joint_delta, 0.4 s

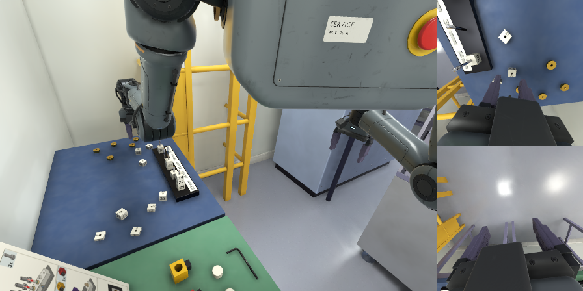R joints -20 8 5 125 32 -108 27, 301 -340 136, 0 0 -100, -87 -50 0, 94. L joints 22 11 22 71 11 -96 147, 513 486 100, -1 0 -100, -5 100 0, 40. Torso joints 606. Base. Camera -340 197 538, 86 -8 -50, -7 -100 3

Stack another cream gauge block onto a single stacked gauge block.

L530502508394523584522500
